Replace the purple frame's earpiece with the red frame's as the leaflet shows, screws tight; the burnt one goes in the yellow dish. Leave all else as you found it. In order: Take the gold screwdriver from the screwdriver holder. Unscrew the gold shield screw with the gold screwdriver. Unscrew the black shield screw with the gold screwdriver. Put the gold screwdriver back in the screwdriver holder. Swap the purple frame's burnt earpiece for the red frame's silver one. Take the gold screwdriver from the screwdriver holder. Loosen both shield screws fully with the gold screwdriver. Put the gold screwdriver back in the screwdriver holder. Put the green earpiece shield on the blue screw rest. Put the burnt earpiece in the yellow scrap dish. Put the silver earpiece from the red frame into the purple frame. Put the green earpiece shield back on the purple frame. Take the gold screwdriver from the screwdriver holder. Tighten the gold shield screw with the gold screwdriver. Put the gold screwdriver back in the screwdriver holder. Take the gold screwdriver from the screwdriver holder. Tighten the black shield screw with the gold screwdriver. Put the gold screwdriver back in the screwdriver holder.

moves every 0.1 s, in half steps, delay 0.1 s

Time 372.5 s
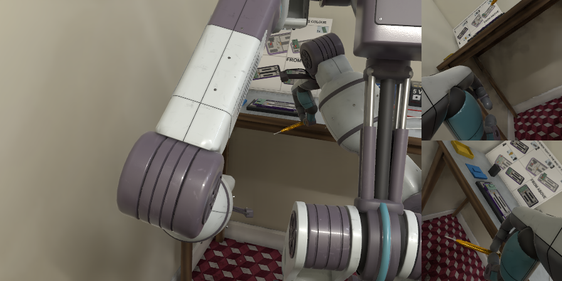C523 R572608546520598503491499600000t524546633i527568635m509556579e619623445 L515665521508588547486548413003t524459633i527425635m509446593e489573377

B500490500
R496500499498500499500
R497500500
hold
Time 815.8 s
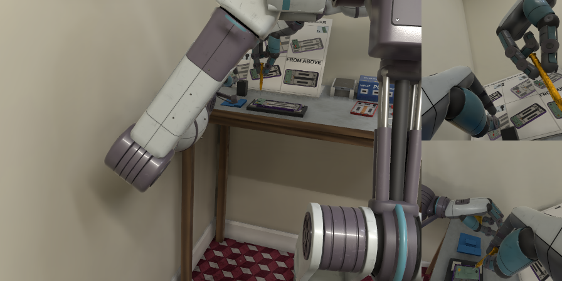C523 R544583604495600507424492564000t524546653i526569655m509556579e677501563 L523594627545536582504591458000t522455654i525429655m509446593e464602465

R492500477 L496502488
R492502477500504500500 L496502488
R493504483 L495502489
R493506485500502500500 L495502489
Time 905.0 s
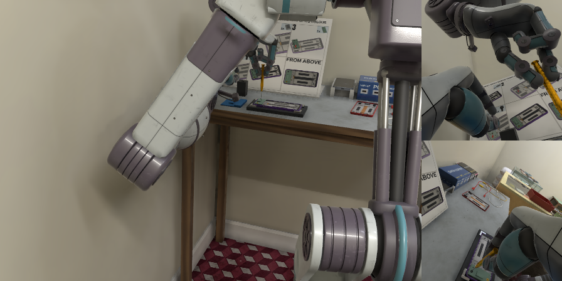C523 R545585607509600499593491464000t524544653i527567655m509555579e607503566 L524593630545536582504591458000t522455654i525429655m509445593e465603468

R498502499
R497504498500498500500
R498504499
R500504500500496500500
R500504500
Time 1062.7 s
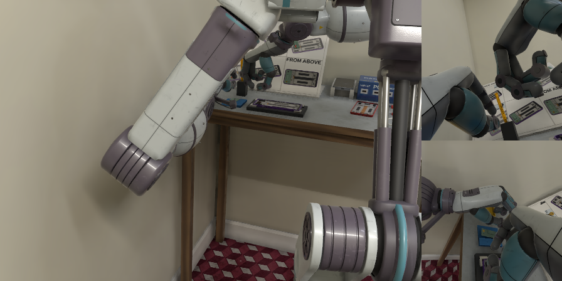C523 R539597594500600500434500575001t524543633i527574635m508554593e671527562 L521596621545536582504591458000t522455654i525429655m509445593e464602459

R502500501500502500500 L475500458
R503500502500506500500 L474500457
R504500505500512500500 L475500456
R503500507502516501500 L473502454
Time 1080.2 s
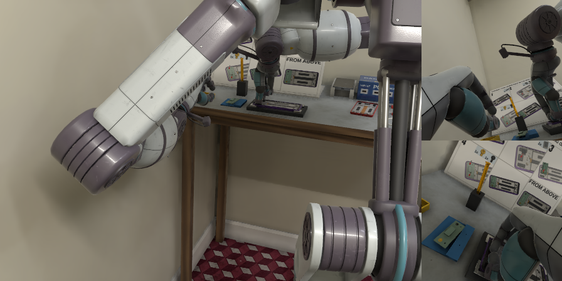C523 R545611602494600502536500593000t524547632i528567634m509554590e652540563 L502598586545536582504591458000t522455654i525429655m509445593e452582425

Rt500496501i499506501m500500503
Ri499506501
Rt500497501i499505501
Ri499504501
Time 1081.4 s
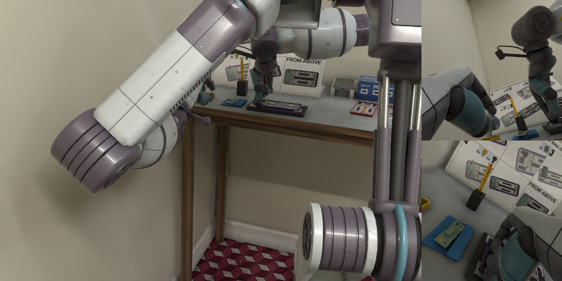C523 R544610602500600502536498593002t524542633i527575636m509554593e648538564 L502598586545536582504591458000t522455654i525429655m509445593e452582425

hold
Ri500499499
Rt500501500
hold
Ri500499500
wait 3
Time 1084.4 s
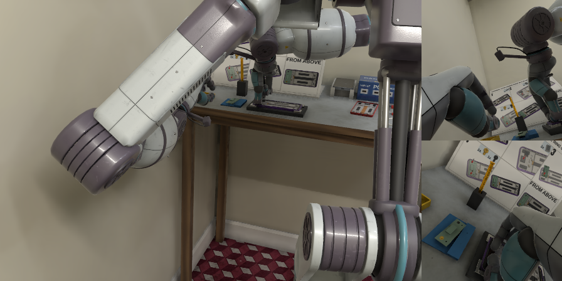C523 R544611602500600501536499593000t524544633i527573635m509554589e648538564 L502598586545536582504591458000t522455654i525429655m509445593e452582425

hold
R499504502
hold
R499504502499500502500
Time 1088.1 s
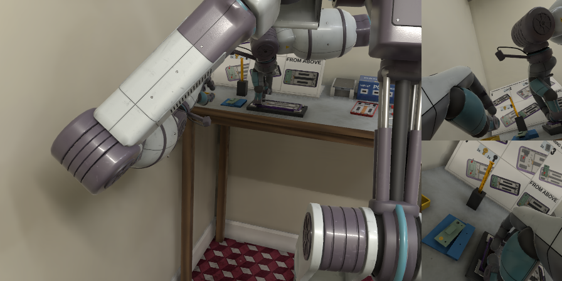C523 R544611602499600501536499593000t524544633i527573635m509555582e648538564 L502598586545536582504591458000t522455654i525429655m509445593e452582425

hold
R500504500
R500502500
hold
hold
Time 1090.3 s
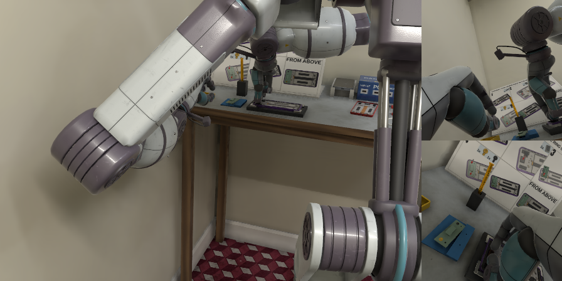C523 R544610602500600500536500593000t524543633i527573635m509554585e648537564 L502598586545536582504591458000t522455654i525429655m509445593e452582425

hold
R500498500
R500496500
R500494500
R500494500
R500490500
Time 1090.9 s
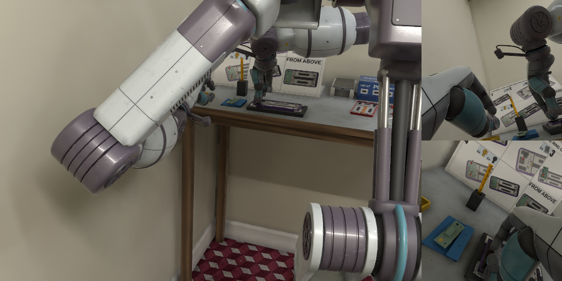C523 R544609602500600500536500593000t524543633i527573635m509554585e648537564 L502598586545536582504591458000t522455654i525429655m509445593e452582425

R497486500
R491484503500498500500
R487484505500496500500
R480488508500496500500
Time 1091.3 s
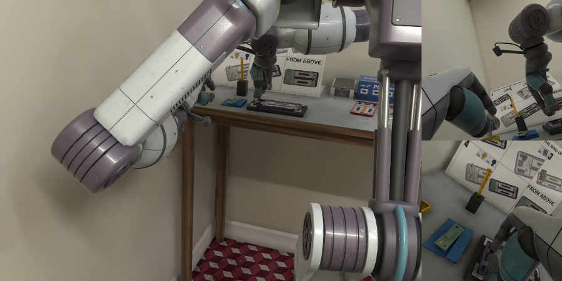C523 R543606602500600500535500594000t524543633i527573635m509554585e648536565 L502598586545536582504591458000t522455654i525429655m509445593e452582425

R477492508500494500500
R474498509500492500500
R476500510500492500500
R474500509500492500500e485512497
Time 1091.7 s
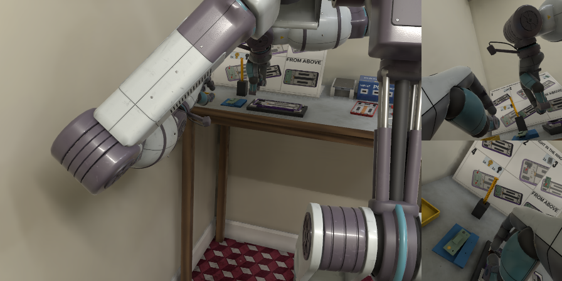C523 R539604604500600500531500595000t524543633i527573635m509554585e644534566 L502598586545536582504591458000t522455654i525429655m509445593e452582425

R474498509502492501500e486524495
R474500509502492501500e486530492
R475498512500490500500
R472498512500490500500
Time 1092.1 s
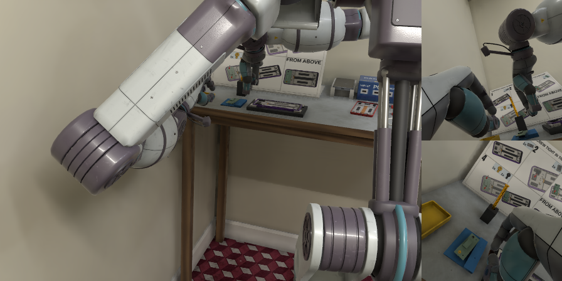C523 R533604606500600500525500597000t524543633i527573635m509554585e641538565 L502598586545536582504591458000t522455654i525429655m509445593e452582425

R470500511500490500500
R466502510500488503500
R468500512500488503500
R469500513500490500500e478502500
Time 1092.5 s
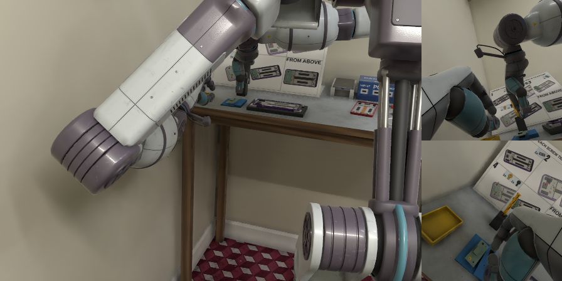C523 R527604609500600500517500599000t524543633i527573635m509554585e636537565 L502598586545536582504591458000t522455654i525429655m509445593e452582425

R468500514500490500500
R466502513502488501500
R468500512502488501500
R468500512500490500500
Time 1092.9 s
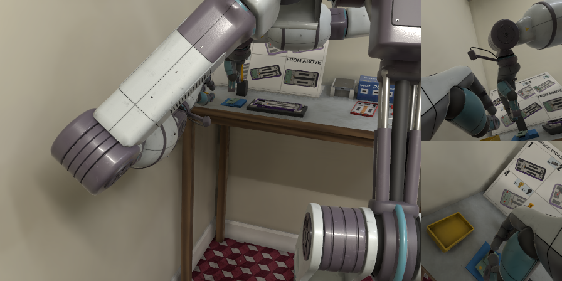C523 R520604612500600500509500600000t524543633i527573635m509554585e631537565 L502598586545536582504591458000t522455654i525429655m509445593e452582425

R468498512499492502500
R469498513500492503500
R470498511502492501500
R473500511502494501500
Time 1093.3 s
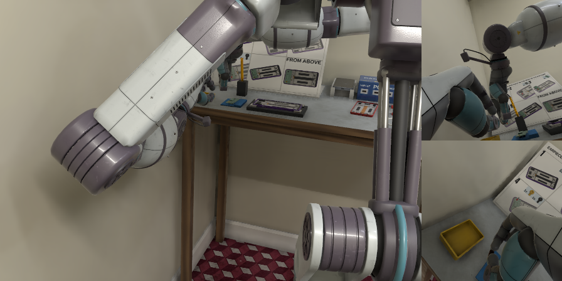C523 R513604614500600499502501600000t524543633i527573635m509554585e625535565 L502598586545536582504591458000t522455654i525429655m509445593e452582425

R470500511502496501500
R470502511500496500500
R470504511500496500500
R469506510502496501500
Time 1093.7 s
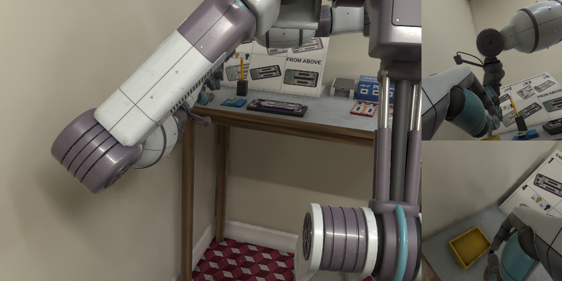C523 R507604617500600499498501600000t524543633i527573635m509554585e619535564 L502598586545536582504591458000t522455654i525429655m509445593e452582425

R470510511502496501500
R474512509
R479512505500498500500e480512491
R485512504
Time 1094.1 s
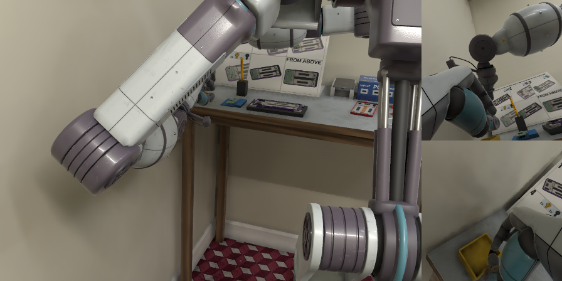C523 R500606619500600500496500600000t524543633i527573635m509554585e613535563 L502598586545536582504591458000t522455654i525429655m509445593e452582425

R491512503
R496514502
R499516502
R500512500
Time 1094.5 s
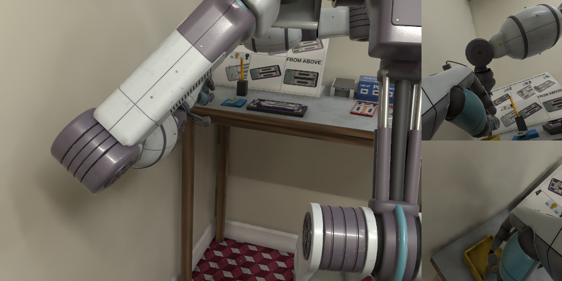C523 R498609620500600499495501600000t524543633i527573635m509554585e610537562 L502598586545536582504591458000t522455654i525429655m509445593e452582425

hold
hold
hold
R500502500
R500504500
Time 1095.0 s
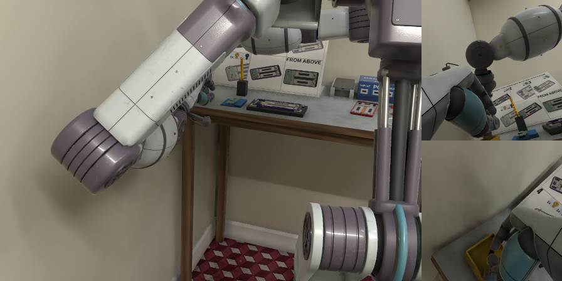C523 R498611620500600500495500600000t524543633i527573635m509554585e610538561 L502598586545536582504591458000t522455654i525429655m509445593e452582425

R500506500
R500506500t499502499i500499500
Rt500501500
Rt500499500i500501500
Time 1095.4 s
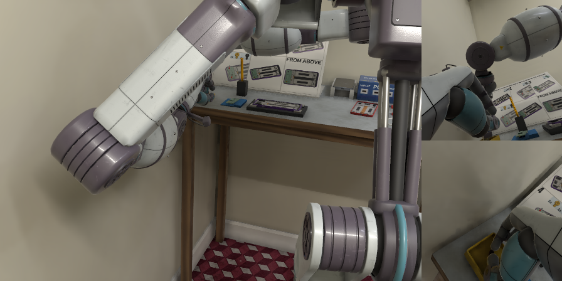C523 R498612620500600500495500600000t524544633i527573636m509554585e610538561 L502598586545536582504591458000t522455654i525429655m509445593e452582425

hold
Rt500498500
Rt500497500i500502500m500500503
Rm500500506
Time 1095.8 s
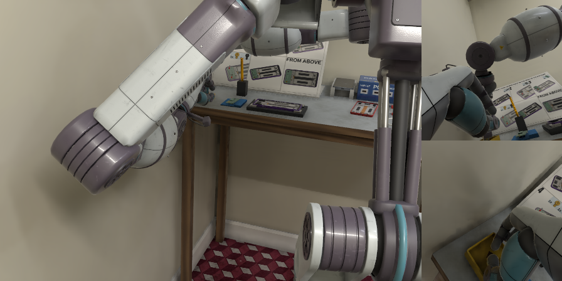C523 R498612620500600500495500600002t524542633i527574635m509554585e610538561 L502598586545536582504591458000t522455654i525429655m509445593e452582425

Rm500500506
Rm500500505
hold
hold
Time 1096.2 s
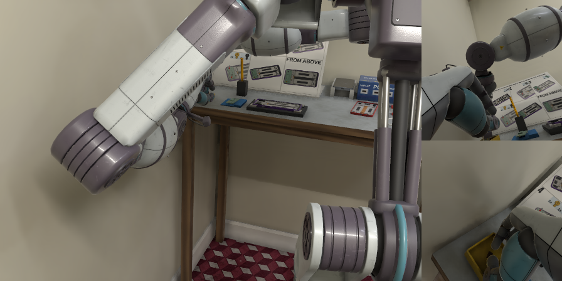C523 R498612620500600500495500600004t524540633i527576635m509554592e610538561 L502598586545536582504591458000t522455654i525429655m509445593e452582425

R503488500
R508476499
R512470496500502500500
R515474496500504500500
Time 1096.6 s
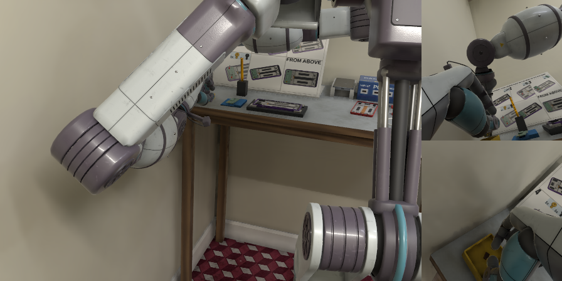C523 R499609619500600500495500600005t524540633i527576635m509554592e611537562 L502598586545536582504591458000t522455654i525429655m509445593e452582425

R517480493500506500500
R524488490499506502500
R533494484497508500500
R544496482498512499500
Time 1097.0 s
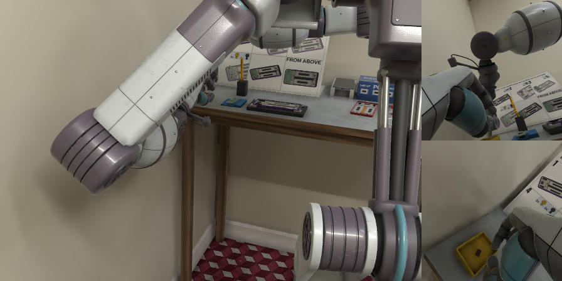C523 R504605617499600500500500600005t524540633i527576635m509554592e616535563 L502598586545536582504591458000t522455654i525429655m509445593e452582425

R552496478498514499500e541508504
R560498476497516498500t500502500i500498500
R566498473496520499500
R568498472496522499500t500504499i500497499m500500497
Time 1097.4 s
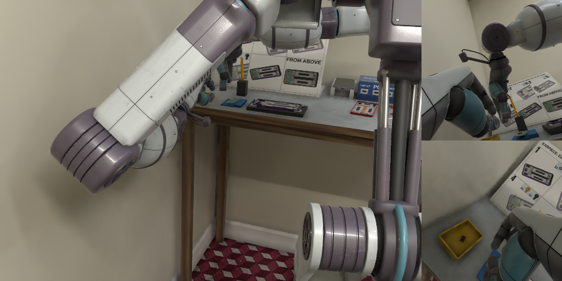C523 R515604612499600499511501599003t524541633i527575635m509554592e625536564 L502598586545536582504591458000t522455654i525429655m509445593e452582425

R572500474496522499500t500499500i500499500m500500501
R574502478496524499500t500501499i500498499m499500500e553516498
R573502483496526499500t500500501i500500501m500500502
R570500488496526499500t500501500i500499500e543492501
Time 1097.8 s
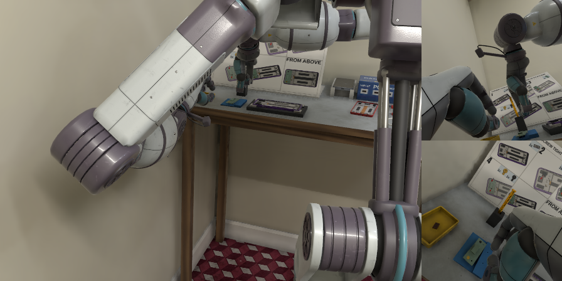C523 R531604607498600497528504596001t524542633i527573635m508554592e637539565 L502598586545536582504591458000t522455654i525429655m509445593e452582425

R566498493496526499500i500501500e540470506
R565500494496528499500
R567502495494530501500e537492499
R566500500494530501500e538476502
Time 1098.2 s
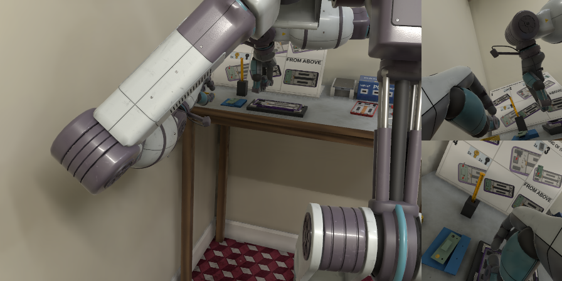C523 R545604605496600495547506588000t524543633i527573635m509554593e647536565 L502598586545536582504591458000t522455654i525429655m509445593e452582425

R565500504494532501500
R564500506496534502500e537494496
R564504506495536504500e537480499
R565500509496536502500e536474501
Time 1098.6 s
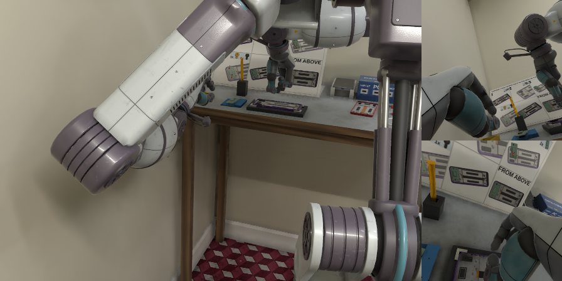C523 R561604606491599494569511572000t524543633i527574635m509554593e658532564 L502598586545536582504591458000t522455654i525429655m509445593e452582425

R565500509498536503500e536482498
R566500507498536503500e537474496
R566500507498536503500
R567500505499534502500e535476495
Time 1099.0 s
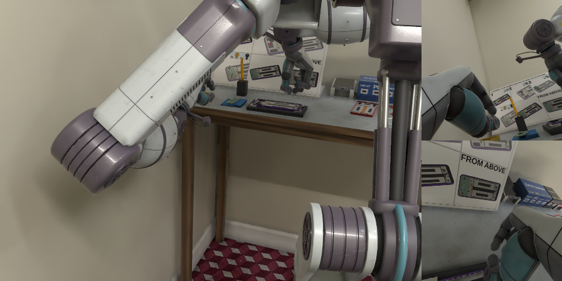C523 R573603607487599496583513554000t524543633i527574635m509554593e664529564 L502598586545536582504591458000t522455654i525429655m509445593e452582425

R567506505497534500500e536470498
R569498509498534499500e533458498
R570500508498532499500e530450499
R570496508498532499500e528442498
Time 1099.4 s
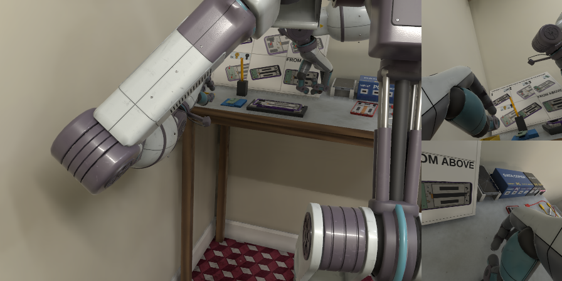C523 R588604609485599499594514530000t524543633i527574635m509554593e672523563 L502598586545536582504591458000t522455654i525429655m509445593e452582425

R572498509498534496500
R574498510498534496500e529470493
R572504509498532496500e525466496
R571502513498532496500
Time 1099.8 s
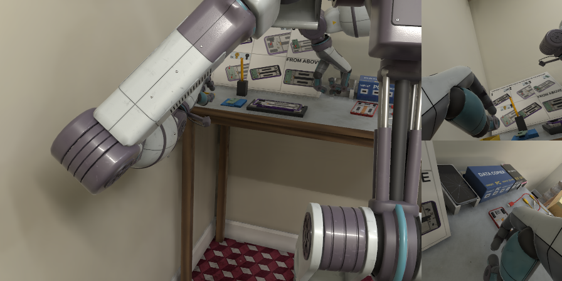C523 R604604611487599502599513506000t524543633i527574635m509554593e679514561 L502598586545536582504591458000t522455654i525429655m509445593e452582425

R568504511496530495500
R566506510496528495500e517484493
R561504511496526495500e509466497
R557500513498526496500
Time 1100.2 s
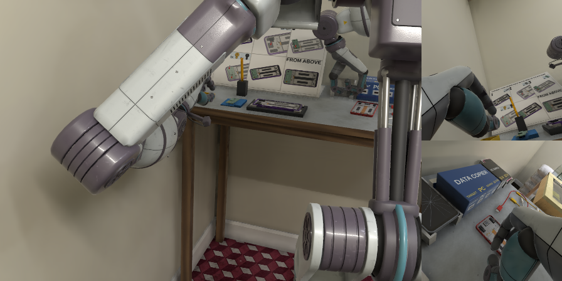C523 R618605613490599502598510484000t524543633i527574635m509554593e685511560 L502598586545536582504591458000t522455654i525429655m509445593e452582425

R555506509496524495500
R551506511497522493500
R544506511499518494500
R538508509498516496500
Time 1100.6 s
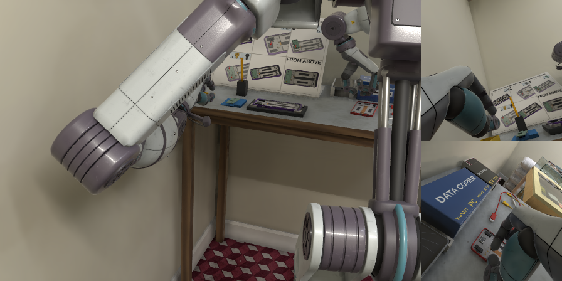C523 R630606615494600502594506467000t524543633i527574635m509554593e687509558 L502598586545536582504591458000t522455654i525429655m509445593e452582425

R533510508498512496500
R530512509497510493500e496502502
R529514508497510493500e488488506
R523512506497508493500e484480509
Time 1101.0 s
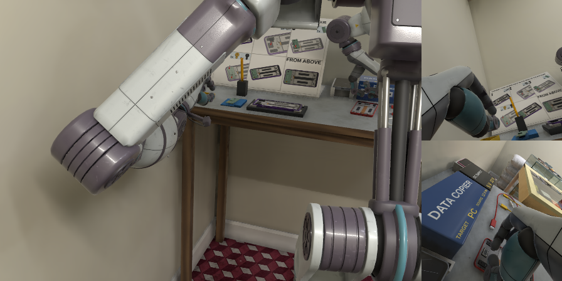C523 R637609617498600500591502458000t524543633i527574635m509554593e688510558 L502598586545536582504591458000t522455654i525429655m509445593e452582425

R512508504
R503502502500502500500
R502498501
hold
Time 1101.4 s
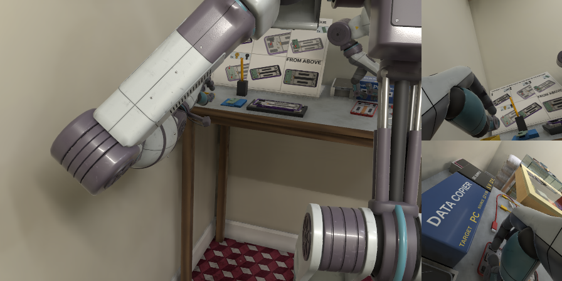C523 R640610618499600500589500455000t524543633i527574635m509554593e686508559 L502598586545536582504591458000t522455654i525429655m509445593e452582425

R500502500
R498506499t500502500i500498500m500500499
R498510499500500497500t500501500i500499500m499500500
R498510499
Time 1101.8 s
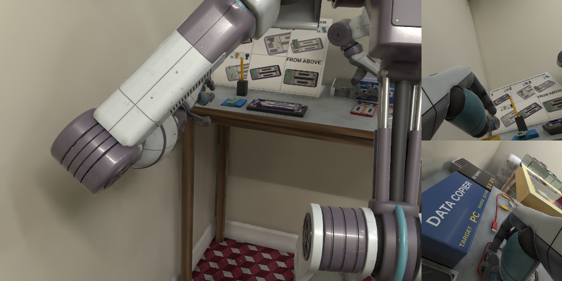C523 R640611618499600500589500455000t524544633i527573635m509554593e687509559 L502598586545536582504591458000t522455654i525429655m509445593e452582425

R498510499
R498508499500502500500
R500506500
R500502500
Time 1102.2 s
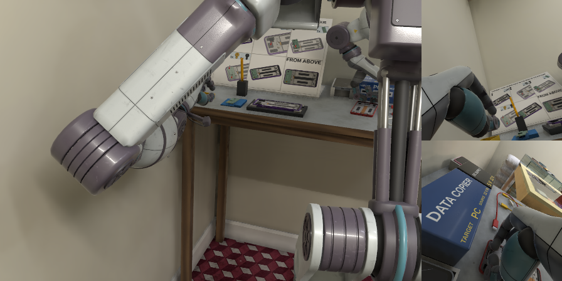C523 R639613618500600499589499454000t524544633i527573635m508554593e685510559 L502598586545536582504591458000t522455654i525429655m509445593e452582425

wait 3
R498500499t500499500i500501500
hold
R497500500
hold
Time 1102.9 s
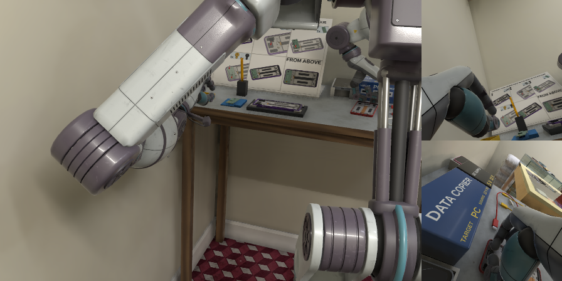C523 R639613617500600499589499454000t524543633i527573635m508554593e685510559 L502598586545536582504591458000t522455654i525429655m509445593e452582425

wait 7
Rt500499500i500501500
hold
hold
hold
R500504500
R500506500
R500506500
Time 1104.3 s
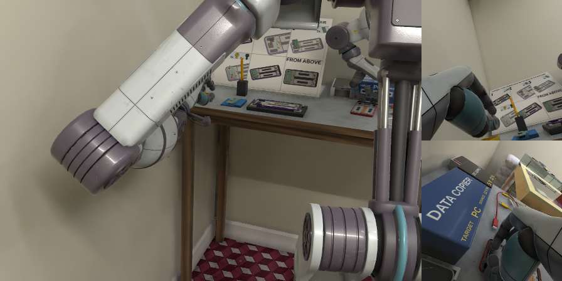C523 R639613618500600499589499454001t524542633i527574635m508554593e685510560 L502598586545536582504591458000t522455654i525429655m509445593e452582425

R500504500
hold
Rt500500501
hold
Ri499501501
hold
R502504501
Rt500499500
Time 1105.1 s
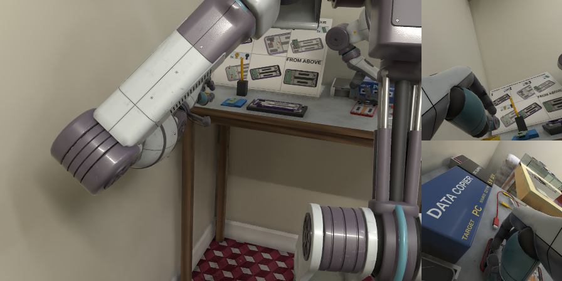C523 R639614618500600500589499454001t524543633i527574635m508554593e685511560 L502598586545536582504591458000t522455654i525429655m509445593e452582425

hold
R500506500
Rt500499501
hold
Rt500501501i500499501
Rt500504500i500495500
Rt500504500
Rt500500499i500499500
Rt500502498i500498498m501500498
Rm501500496
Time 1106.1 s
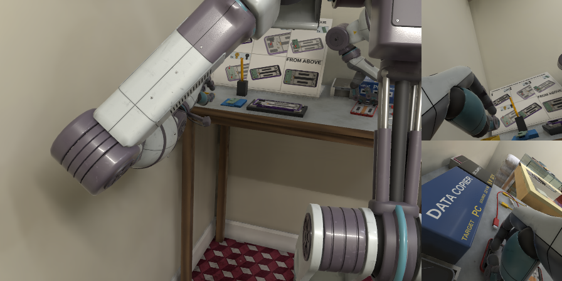C523 R639614617501600500589499454000t524543633i527573636m508554593e685511560 L502598586545536582504591458000t522455654i525429655m509445593e452582425

Ri500498499
Rm500500496
Rt501503499i501497499m500500496
Rm500500496
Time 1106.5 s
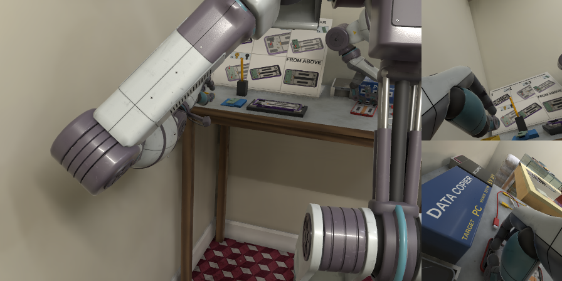C523 R639614617501600500589499454000t524543633i527573635m509554588e685511560 L502598586545536582504591458000t522455654i525429655m509445593e452582425

Rm500500496
Rm500500496
Rm500501497
Rm500501498
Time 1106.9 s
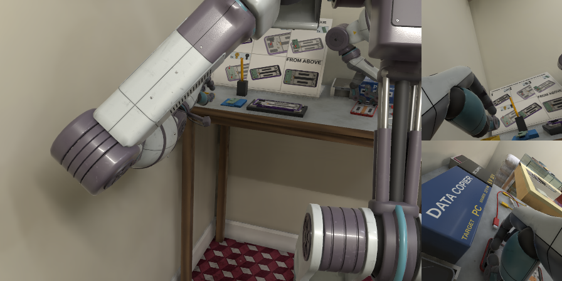C523 R639614617501600500589499454000t524544633i527573635m509554582e685511560 L502598586545536582504591458000t522455654i525429655m509445593e452582425

hold
hold
R502502501
hold
hold
R500500500
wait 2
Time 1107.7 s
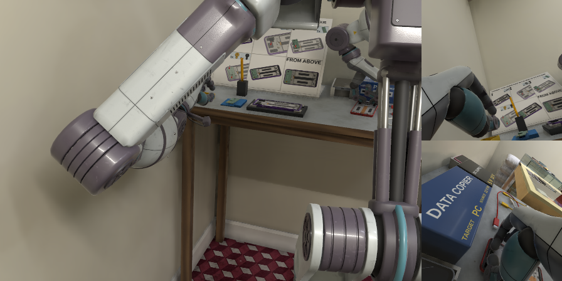C523 R639614617501600499589499454000t525543633i527573635m509555581e685511559 L502598586545536582504591458000t522455654i525429655m509445593e452582425

R500498500
hold
R500498500
hold
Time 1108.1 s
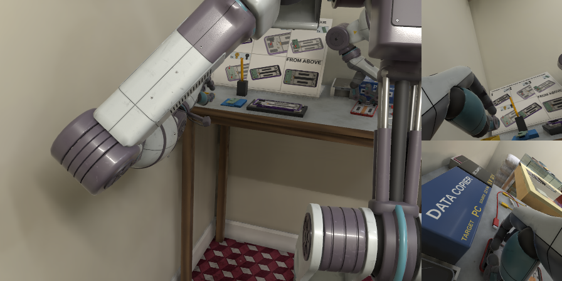C523 R639613617500600499589499454000t525543633i527573635m509555581e685511559 L502598586545536582504591458000t522455654i525429655m509445593e452582425

hold
hold
R500498500
hold
R500496500
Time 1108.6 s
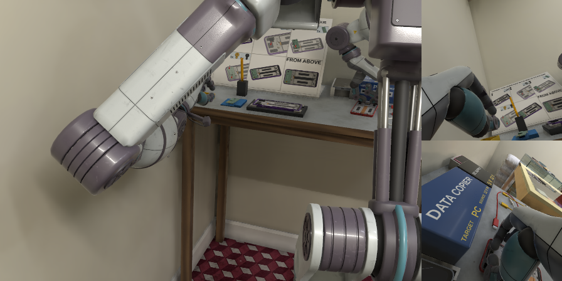C523 R639613617500600499589499454000t525543633i527573635m509555581e685510559 L502598586545536582504591458000t522455654i525429655m509445593e452582425

hold
R500498500
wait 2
R499492502
R499484502
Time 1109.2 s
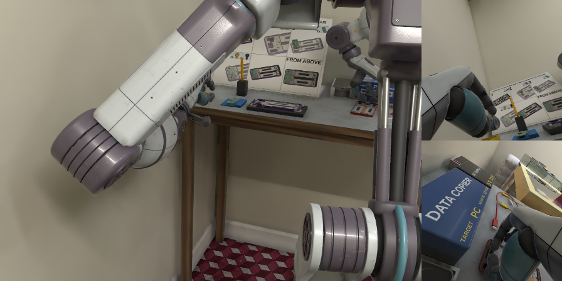C523 R639613617500600499589499454000t525543633i527573635m509555581e685510559 L502598586545536582504591458000t522455654i525429655m509445593e452582425

R500482500
R498486499e500484500
R494488498500496500500
R486488495500492500500
